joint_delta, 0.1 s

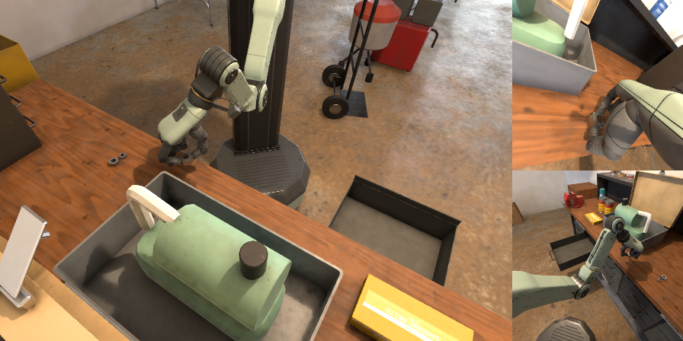R joints 30 33 108 -27 -111 29, 566 -358 332, 0 1 -100, 26 -97 -1, 14, tips 23 33 129, 24 78 131, 8 54 76, -13 52 67. Torso joints 508. Camera 1140 -312 920, -64 16 -75, 22 98 3

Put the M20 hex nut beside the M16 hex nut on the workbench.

R534528445471510546486t500507497i502490495m500500500r500500500
